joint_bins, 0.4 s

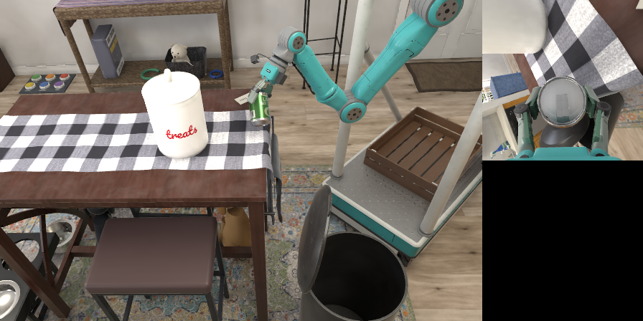R joints 33 28 121 19 -108 -117, 862 -272 1032, 67 -6 -74, -74 -14 -66, 65. Camera 1594 527 1815, -45 -56 -70, -74 67 -7

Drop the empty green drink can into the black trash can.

114 101 152 149 128 168 170
